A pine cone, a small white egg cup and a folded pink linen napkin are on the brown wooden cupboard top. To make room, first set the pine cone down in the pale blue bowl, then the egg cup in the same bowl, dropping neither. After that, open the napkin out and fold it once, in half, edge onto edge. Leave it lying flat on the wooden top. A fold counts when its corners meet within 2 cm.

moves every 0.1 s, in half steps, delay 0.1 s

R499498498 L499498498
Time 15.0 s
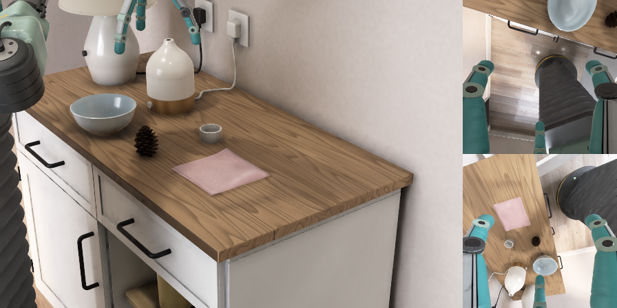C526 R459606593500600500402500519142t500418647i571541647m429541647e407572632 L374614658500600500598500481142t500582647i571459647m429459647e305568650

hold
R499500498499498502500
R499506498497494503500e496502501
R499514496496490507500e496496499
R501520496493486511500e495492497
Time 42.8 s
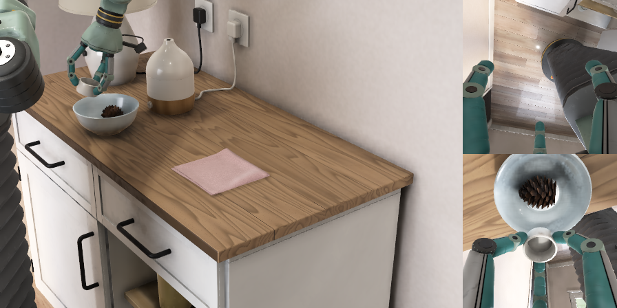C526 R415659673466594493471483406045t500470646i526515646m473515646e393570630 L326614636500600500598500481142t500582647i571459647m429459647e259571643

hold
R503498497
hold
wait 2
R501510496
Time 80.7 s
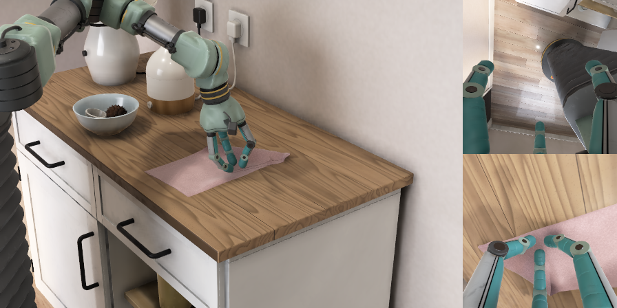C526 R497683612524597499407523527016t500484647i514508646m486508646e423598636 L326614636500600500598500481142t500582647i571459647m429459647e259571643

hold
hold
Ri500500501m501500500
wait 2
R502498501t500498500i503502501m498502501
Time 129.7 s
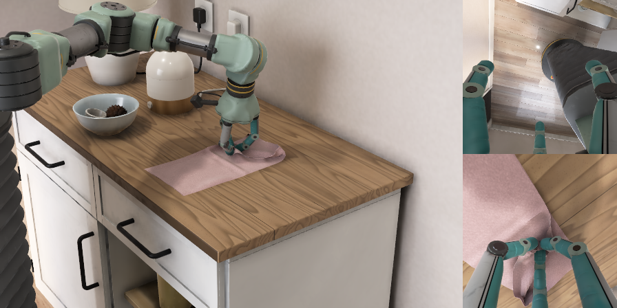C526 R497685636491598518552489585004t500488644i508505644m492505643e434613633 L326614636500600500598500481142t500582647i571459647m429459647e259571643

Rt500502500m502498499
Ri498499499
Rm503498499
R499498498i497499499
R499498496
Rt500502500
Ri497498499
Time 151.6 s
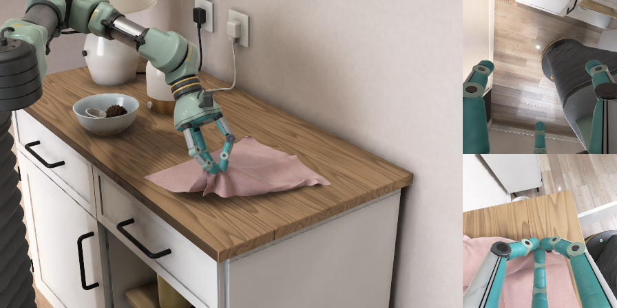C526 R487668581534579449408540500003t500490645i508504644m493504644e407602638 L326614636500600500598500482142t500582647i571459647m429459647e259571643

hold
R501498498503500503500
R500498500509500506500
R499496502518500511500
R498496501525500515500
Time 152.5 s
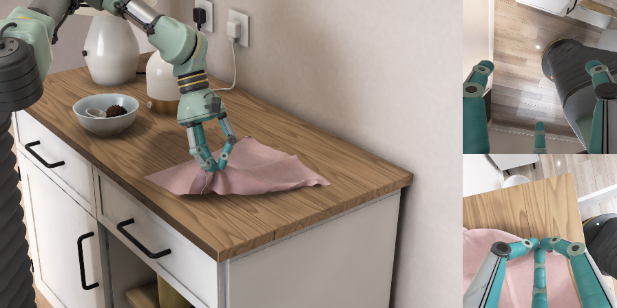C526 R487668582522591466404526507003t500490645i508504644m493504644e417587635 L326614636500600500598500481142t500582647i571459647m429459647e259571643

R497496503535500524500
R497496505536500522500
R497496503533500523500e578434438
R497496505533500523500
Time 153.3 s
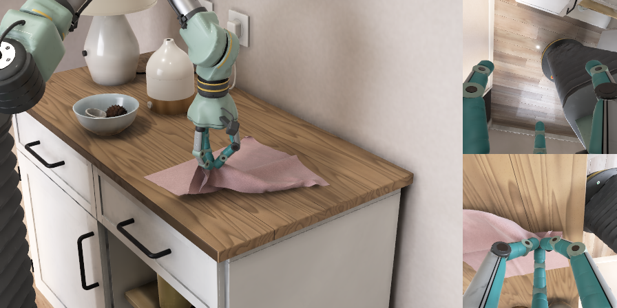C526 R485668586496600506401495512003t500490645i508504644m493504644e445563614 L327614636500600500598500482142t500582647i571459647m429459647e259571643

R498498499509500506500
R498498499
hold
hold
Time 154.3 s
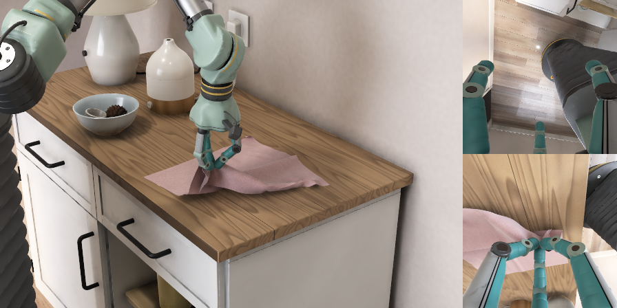C526 R485668585494600508401493512003t500490645i508504644m493504644e449561611 L327614636500600500598500481142t500582647i571459647m429459647e259571643

R511508472467500477500
R514510469465500476500
R514510469463500474500
R514514471463500476500
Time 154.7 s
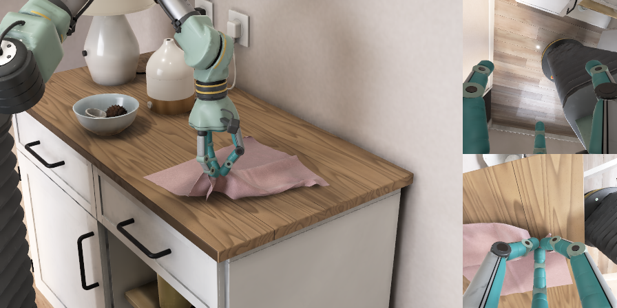C526 R489670579509599486401511511003t500490645i508504644m493504644e439573624 L326614636500600500598500482142t500582647i571459647m429459647e259571643

R510520476463500476500
R506528483467500477500e436600554
R499532496472500480500e437592543
R492534506481500487500
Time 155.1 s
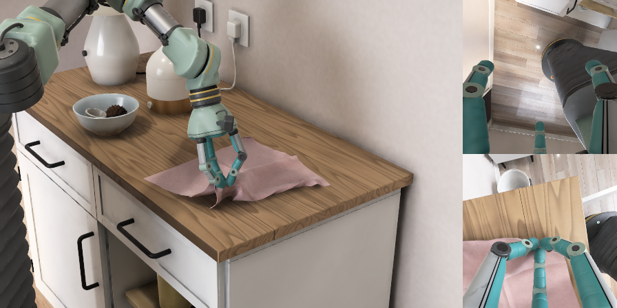C526 R491675576523591465404527507003t500490645i508504644m493504644e428589633 L326614636500600500598500481142t500582647i571459647m429459647e259571643

R487532517491500494500
R481528524500500500500
R478524527509500504500
R478518529513500507500
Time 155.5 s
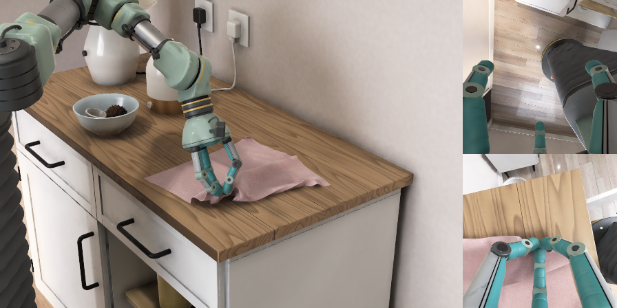C526 R488681580524590463404529506003t500490645i508504644m493504644e422596636 L326614636500600500598500481142t500582647i571459647m429459647e259571643

R484514523513500507500
R488508515509500506500
R494504507
hold
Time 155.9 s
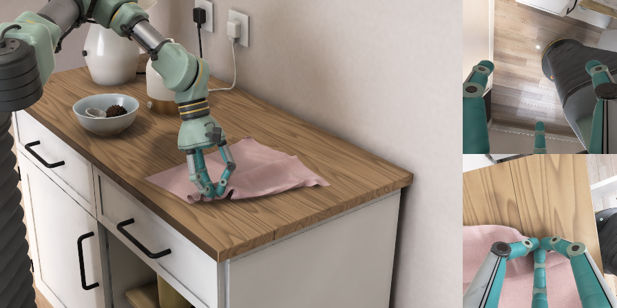C526 R486683583521592468403525508003t500490645i508504644m493504644e422595636 L326614636500600500598500481142t500582647i571459647m429459647e259571643

hold
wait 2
R500490500501502504500
R499478504500504508500
R500460508497510512500
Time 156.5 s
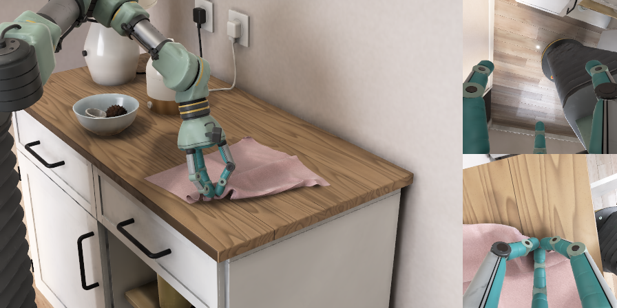C526 R485682584518593468403522509003t500490645i508504644m493504644e423593635 L326614636500600500598500482142t500582647i571459647m429459647e259571643

R501448513494516515500
R500438523497522512500
R498440531500526508500
R496454540506530500500
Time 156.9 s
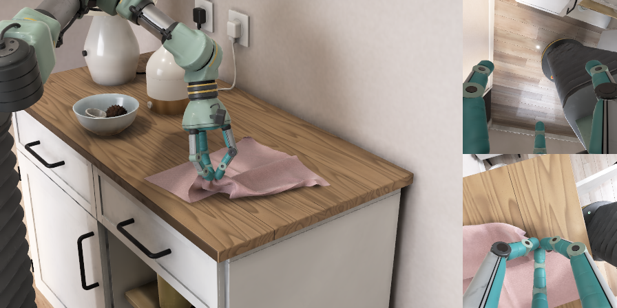C526 R485674587509593465403516518003t500490645i508504644m493504644e423589634 L326614636500600500598500482142t500582647i571459647m429459647e259571643

R497476545510534494500
R496504548515534491500
R496526547516532494500
R495538542518528494500
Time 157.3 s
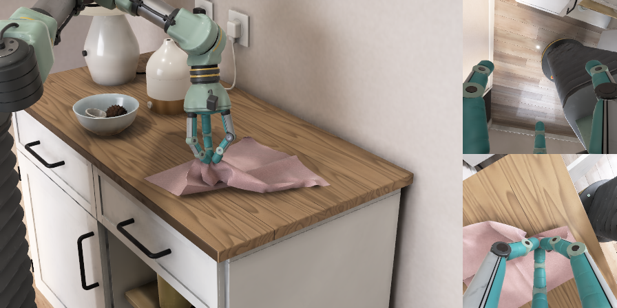C526 R484671596505595471410517540003t500490645i508504644m493504644e421588635 L326614636500600500598500481142t500582647i571459647m429459647e259571643

R495542536518524496500e505524503
R495544528515520498500e508522502
R496540522515516500500e512524501
R498530516511512499500e510520501
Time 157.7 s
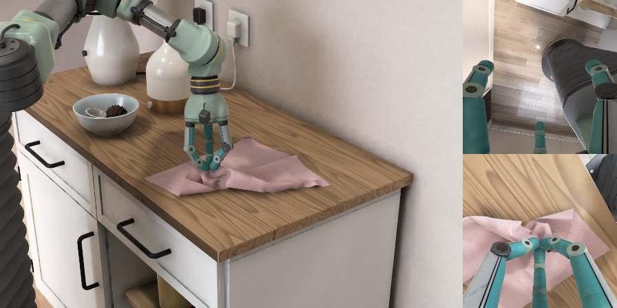C526 R484680603503598479417514554003t500490645i508504644m492504644e422593635 L326614636500600500598500482142t500582647i571459647m429459647e259571643

R499520510509508498500e501514502
R498510506
hold
hold
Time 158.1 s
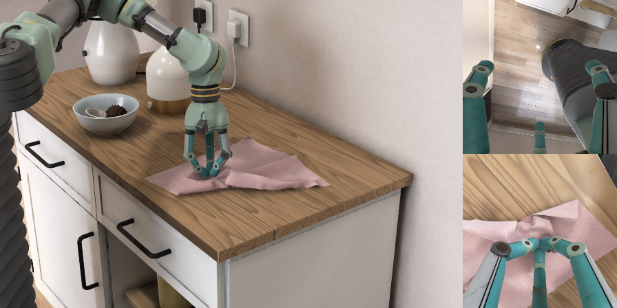C526 R484683605503598483419513557003t500490645i508504644m492504644e422594636 L326614636500600500598500481142t500582647i571459647m429459647e259571643

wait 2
Rt500500499i499500499m501500499
Rt500494501i505504501m494504501
Rt500490502i509506503m490506502
Rt500490502i510506503m490506503
Rt500494501m493504502
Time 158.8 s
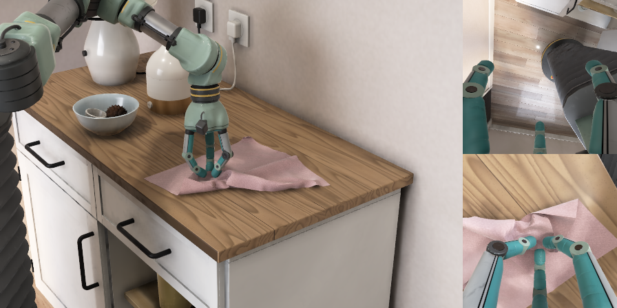C526 R484683605503598483419513557020t500481646i515509646m485509646e422594636 L326614636500600500598500482142t500582647i571459647m429459647e259571643

hold
Rm499501500
R499496498
R499490498
R499482498t500496500i503502500m496502500
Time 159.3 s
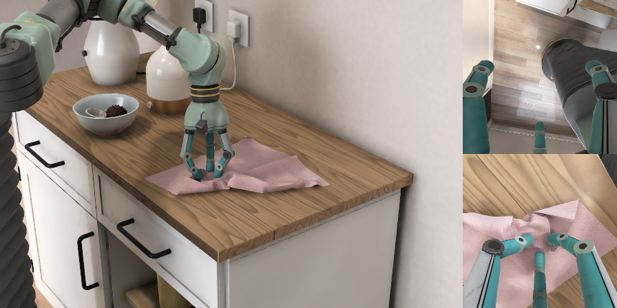C526 R483682605503598483419513557026t500479647i518511647m482510647e422594635 L326614636500600500598500481142t500582647i571459647m429459647e259571643

R500470494504502501500t500495500i504502500
R499460489508502502500m496502500
R497456481518500503500
R494460476524500504500
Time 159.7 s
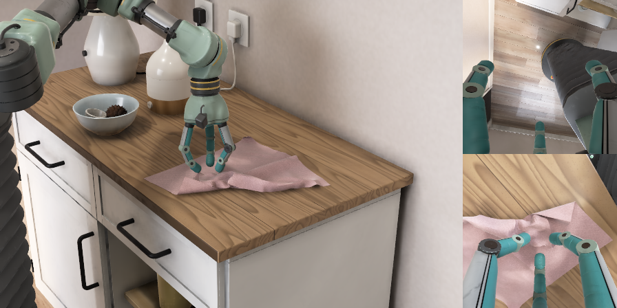C526 R483676603502599487419509558035t500474647i522513647m478513647e424587634 L326614636500600500598500482142t500582647i571459647m429459647e259571643

R493470473524500504500
R493482480518500503500
R497490489512500503500
hold
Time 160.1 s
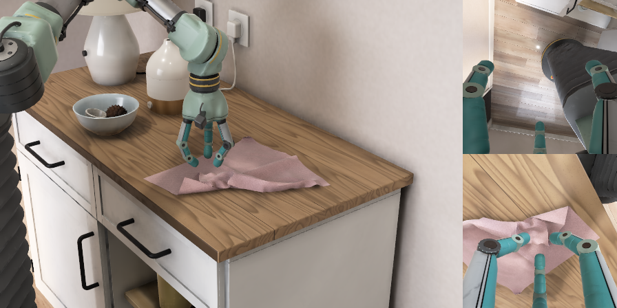C526 R482673600500600499419501558036t500474647i522513647m478513647e429579630 L326614636500600500598500481142t500582647i571459647m429459647e259571643

R499496498502500501500
R499498498
hold
R501500498t500504500i496498500m504498500
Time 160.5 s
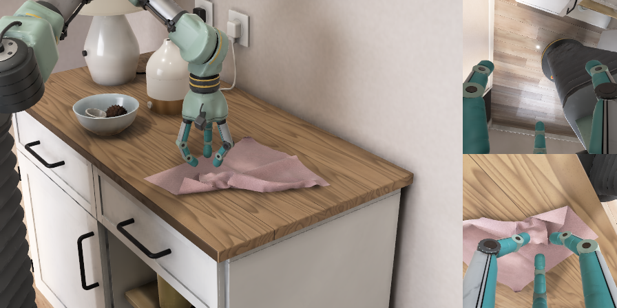C526 R482673600500600500419500559036t500474647i522513647m478513647e430578629 L326614636500600500598500482142t500582647i571459647m429459647e259571643

R503510497t500504499i494497498m506497498
R505522497t500514494i482490491m517490491
R505538495t500504499i495497498m505497498
R507548496t500509496i488493494m511493494
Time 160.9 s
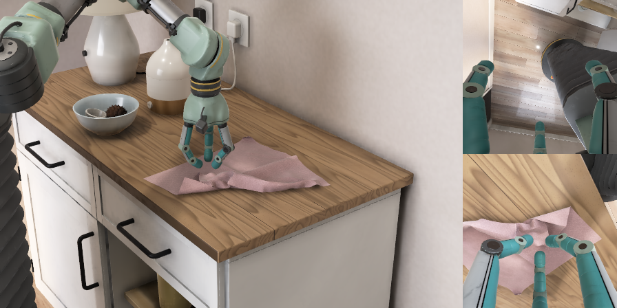C526 R483675600500600500419500559014t500483644i512507643m488507643e431580630 L326614636500600500598500481142t500582647i571459647m429459647e259571643

R505546495t500496502i504502503m496502503
R503536497t500495503i508504504m493504504e512528503
R499524498e505520503
R499514498m494504503e501512502
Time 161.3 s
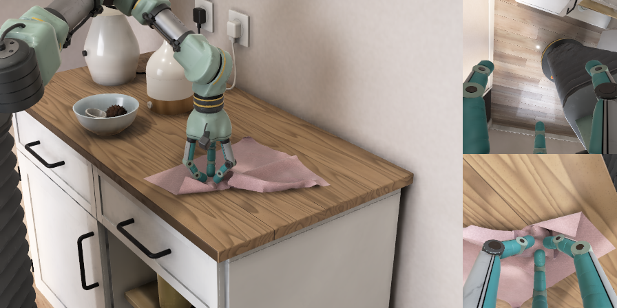C526 R484683600500600500419500558019t500481645i514508645m486508645e434586631 L327614636500600500598500482142t500582647i571459647m429459647e259571643

R499506498
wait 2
Rt500499500
hold
Rt500498500
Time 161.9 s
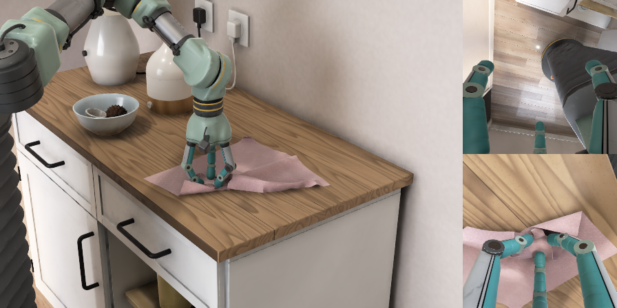C526 R484685599500600500419500559026t500479646i518510646m482510646e434588631 L326614636500600500598500482142t500582647i571459647m429459647e259571643

Rt500498501
hold
Rt500502499i496498498m504498498
Rt500506498i491495496m508495496
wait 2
Rt500503499m503498499
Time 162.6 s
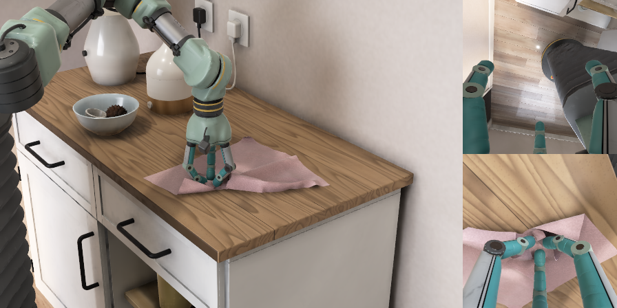C526 R484685600500600500419500558012t500484645i511506643m489506643e434588631 L326614636500600500598500481142t500582647i571459647m429459647e259571643

Rm502499500
Ri499499500
Rt500501500
Rt500501500i499499500m501499500
Ri498499500
Rt500502500m502499500
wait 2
Rt500502500i498499500m502499500
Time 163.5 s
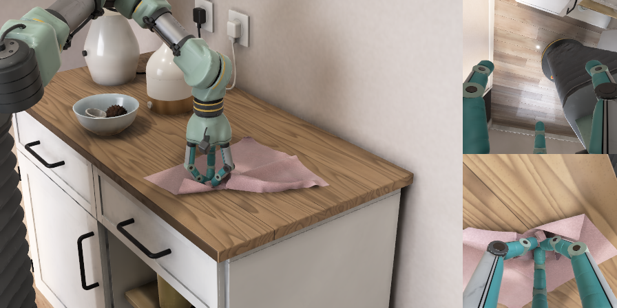C526 R484685599500600500419500559003t500488644i507504643m493504643e434588631 L326614636500600500598500481142t500582647i571459647m429459647e259571643

hold
hold
Rt500502499i498499499m502499499
Rt500503499i497498499
Rm502499499
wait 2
R499494498m502499499
R499488496
R500480494
R501472490
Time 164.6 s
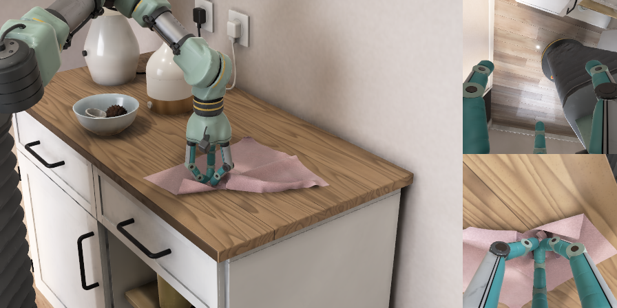C526 R484683599500600500419500558001t500489644i507504644m494503643e434587630 L326614636500600500598500482142t500582647i571459647m429459647e259571643

R501468490
R501468488
R501474490
R500480492
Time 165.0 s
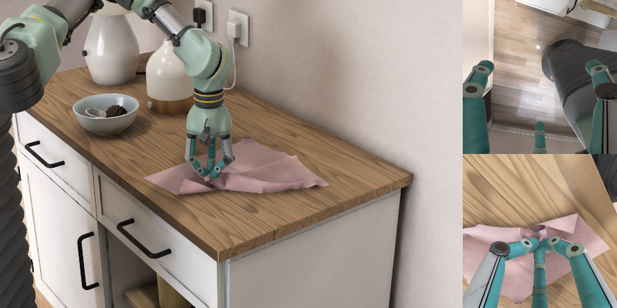C526 R484678598500600500419500558001t500489644i507504644m494503643e434582629 L326614636500600500598500481142t500582647i571459647m429459647e259571643

hold
hold
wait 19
R499496496
R503492488
